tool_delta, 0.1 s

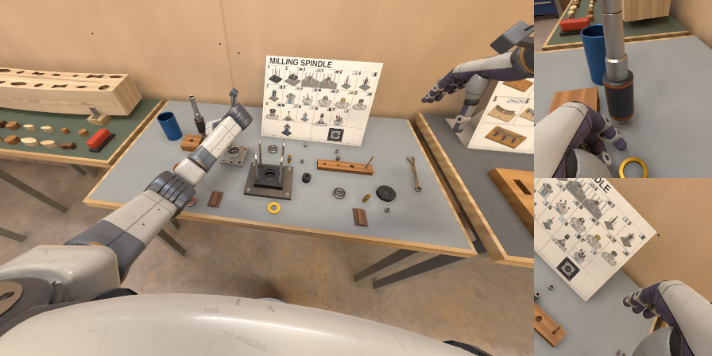R 411 256 395, 0 100 0, -4 0 100, 96, tips 15 -12 123, 21 106 124, 4 106 125, -13 107 122, -28 104 102. L -201 527 646, -2 85 53, 100 0 4, 27, tips 15 -18 124, 15 -76 126, 6 -43 74, -10 -40 66, -22 -39 60. Camera 549, 0 79 61, 100 0 0

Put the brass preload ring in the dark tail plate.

Rt500500500i500500500m500500500r500500500l500500500 L501499509500500500501t500500500i500500500m500500500r500500500l500500500
